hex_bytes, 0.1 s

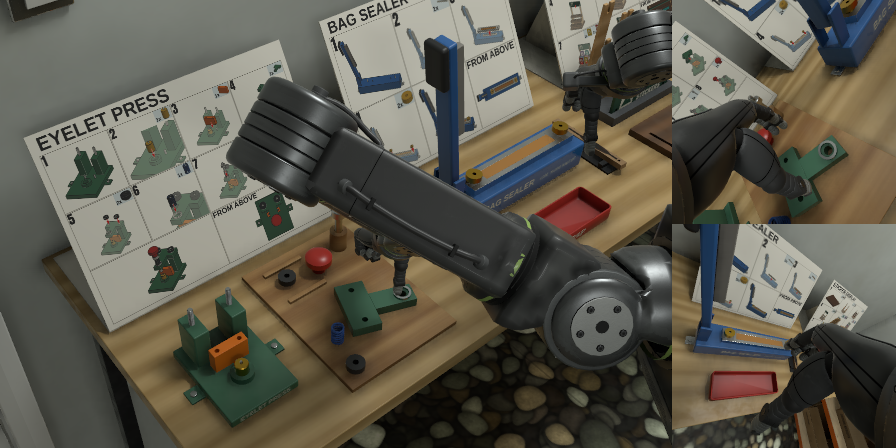R 339 660 909, 0 100 0, -5 0 100, 81, tips 13 -10 103, 18 89 104, 3 89 105, -11 90 102, -24 88 86. L 85 849 820, 0 100 0, 31 0 -95, 68, tips 13 -1 104, 20 -81 106, 5 -81 105, -8 -34 55, -18 -32 50. Base. Camera 939, 1 68 73, 100 -1 0

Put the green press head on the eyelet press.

8008008008008008000008008008008008008008008008008008008008008008007F87FE84A80080080065C8007EF7FF7FF82E7FF8008307FC800800800800800800800800800
